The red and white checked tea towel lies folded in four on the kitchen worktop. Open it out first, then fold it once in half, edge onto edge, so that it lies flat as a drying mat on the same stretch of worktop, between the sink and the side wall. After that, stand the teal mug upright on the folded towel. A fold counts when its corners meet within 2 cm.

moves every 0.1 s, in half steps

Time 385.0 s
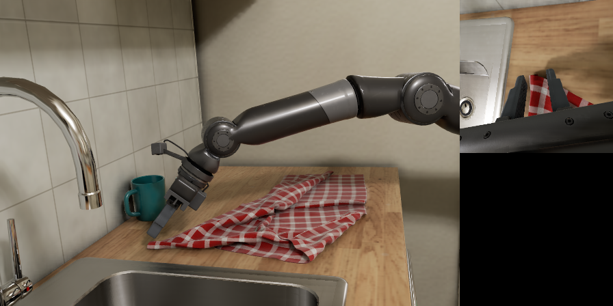C512 R456584471436577493500510600036e593530487

hold
hold
R504492501500500500509
R514462502
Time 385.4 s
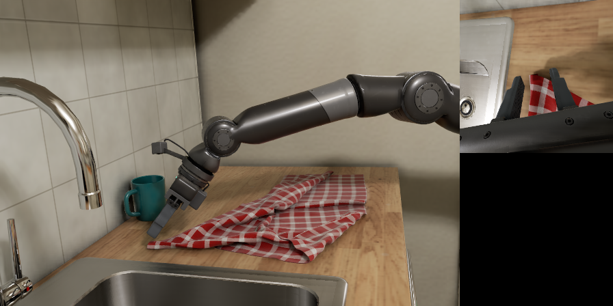C512 R457583471436577493500509600040e593529487

R526432504500500500515
R539422506499502494500
R553438509500504486500
R569454511500508476500
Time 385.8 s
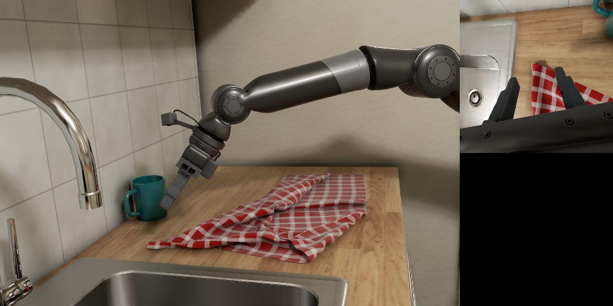C512 R466569472441581494503510600055e599517488

R583468513499512467500
R589474516500514465500
R592476517500514464500
R592476517500514464500
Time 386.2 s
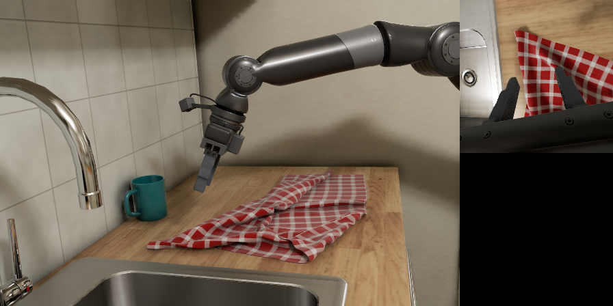C512 R485563476462593498515508599055e606507488

R592474517500514462500
R594474517498514461500
R594474517498514463500
R592472517500514464500
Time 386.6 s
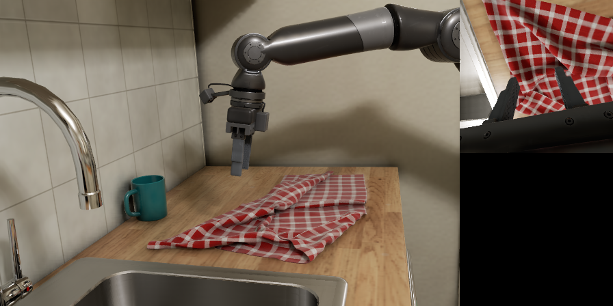C512 R505558479487599500526504596055e611500489

R585474514500512465500
R551484508500508478500
hold
R502502498
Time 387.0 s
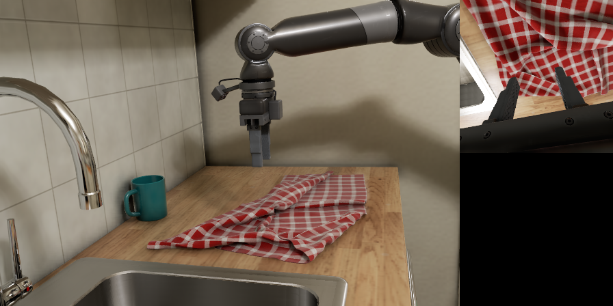C512 R513555481500600500531500595055e613498490

hold
hold
R513510543500504500500
R529520586500512500497
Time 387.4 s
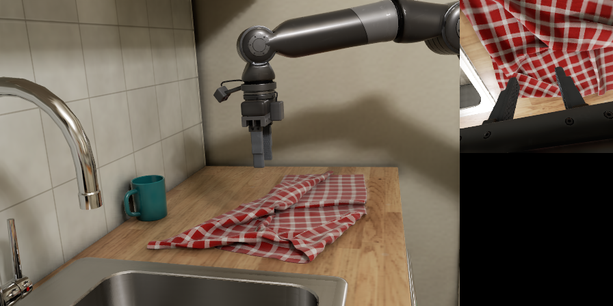C512 R515557487500600500533500594055e614496491

R537524609500516500500
R536524603500514500500
R536524605500514500500
R536524605500514500497
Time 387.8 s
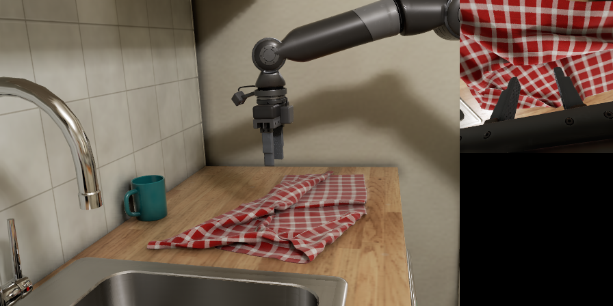C512 R522561506500600500542501591052e621490500

R536524605500516500500
R536524605500516498500
R536524603500514498500
R536524603502514500500
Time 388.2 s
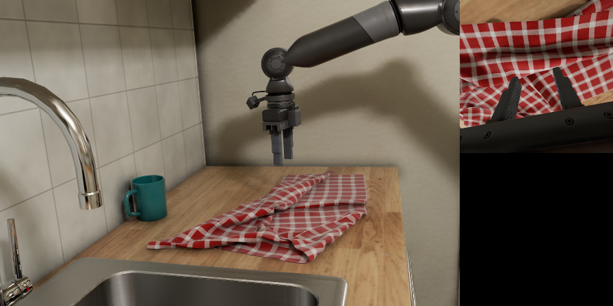C512 R530567530500600499553500585049e625487507

R536524605502514500500
R536524603500514500496
R534524603500516500500
R536524603500514500500
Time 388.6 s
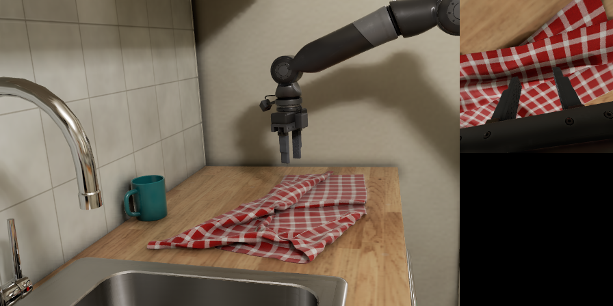C512 R538572552500600500562500579049e627487515

R534528601500512500500
R531532594500510500500
R529536586
R526536575
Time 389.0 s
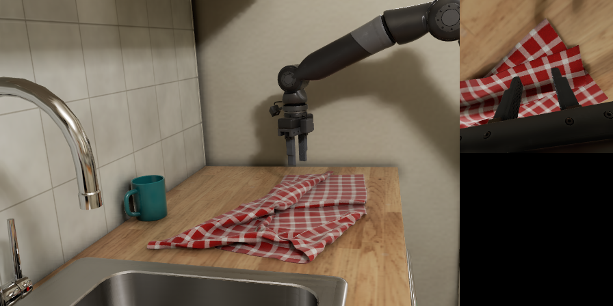C512 R544579572500600499566500575045e627489523

R517524547
hold
hold
hold
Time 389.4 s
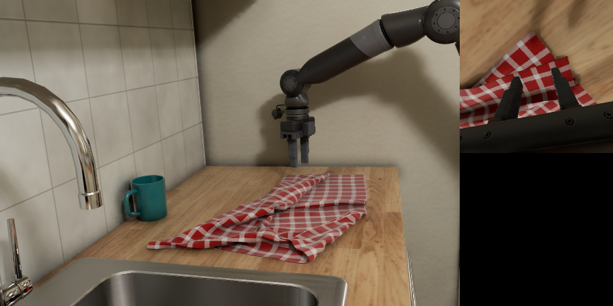C512 R546582575500600499566500575045e626491526

hold
R502518490500494500496
R503538480500488500495
R503542480500488500500
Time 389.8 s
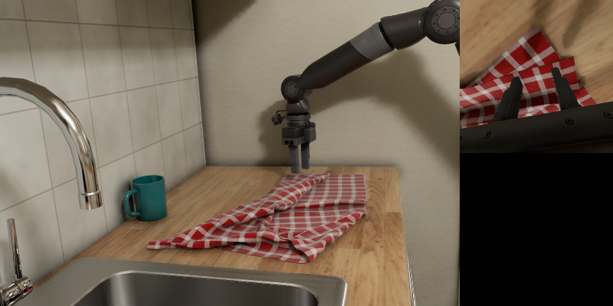C512 R546587573500600500562500579043e626491526

R502532488502492500500
R501524494
R501518496
R502512500
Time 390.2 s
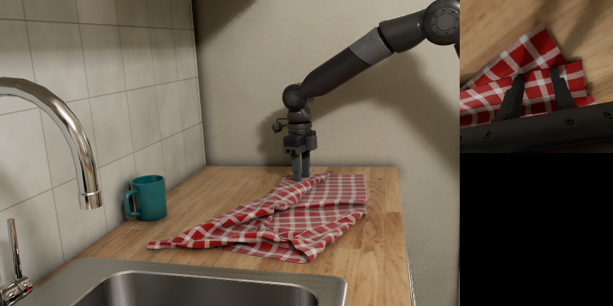C512 R546591572500600500560500580040e625492525

hold
hold
hold
hold
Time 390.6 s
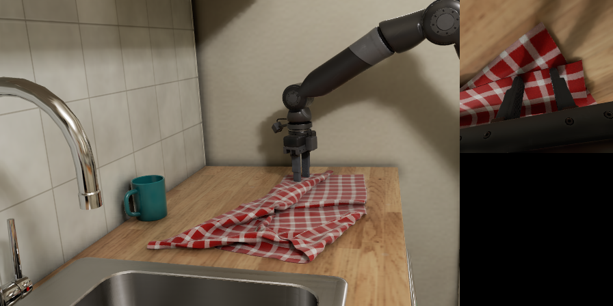C512 R546591572500600501560500580040e625492525

R500500500498500500500
R500498500
R500500500
R500502500
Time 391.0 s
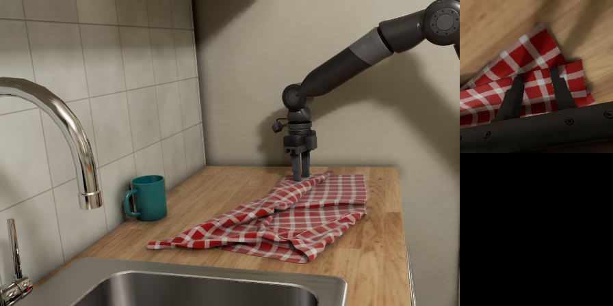C512 R546591572500600500560500580040e625492526

R500502500500500500490
hold
hold
hold
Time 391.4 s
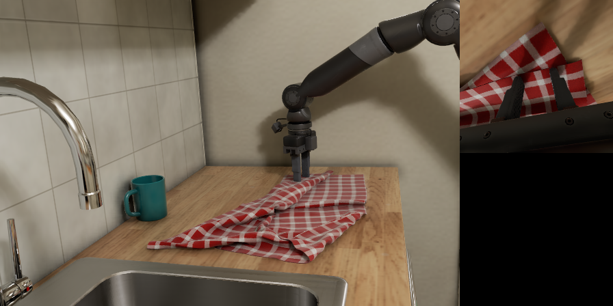C512 R546591572500600500560500580039e625492526

hold
hold
R500502500500500500497
hold
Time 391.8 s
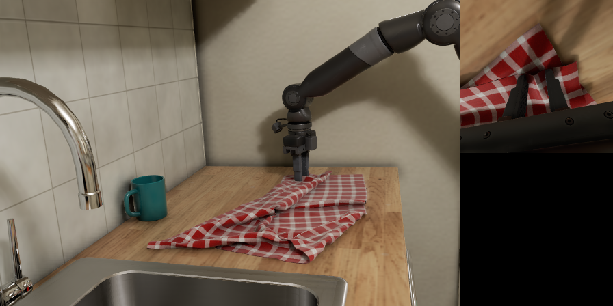C512 R546591572500600500560500580028e625492526

R500502500500500500490
R500502500500500500490
hold
hold
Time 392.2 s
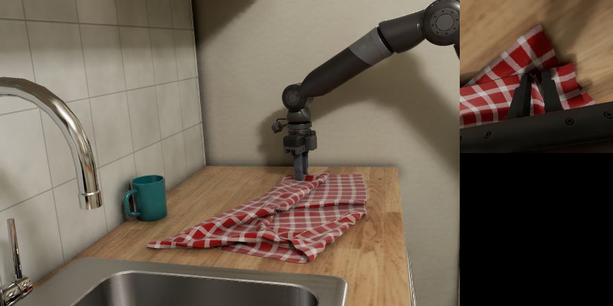C512 R546591572500600500560500580018e625492526

R500502498500500500491
hold
hold
hold
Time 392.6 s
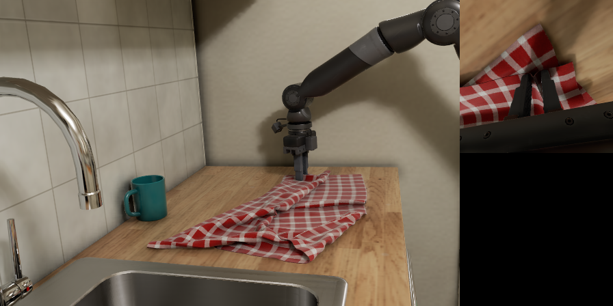C512 R546591572500600500560500580012e625492525

hold
hold
R502502500498500500495
hold
